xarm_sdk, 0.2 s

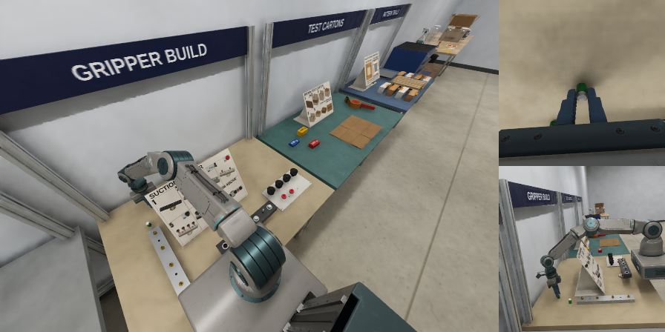R 673 167 30, -17 0 -99, 0 -100 0, 16. Base. Camera -17 96 826, 51 -46 -73, -67 -74 0
arm.set_servo_cartesian([673.5, 167.2, 30.2, 180.0, 9.9, -0.2])
arm.set_gripper_position(121)
base.move(0.0, 0.0, 0.0)

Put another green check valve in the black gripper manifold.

arm.set_servo_cartesian([673.6, 167.3, 50.0, 180.0, 9.8, -0.2])
arm.set_gripper_position(0)
base.move(-0.1, 0.0, 0.0)
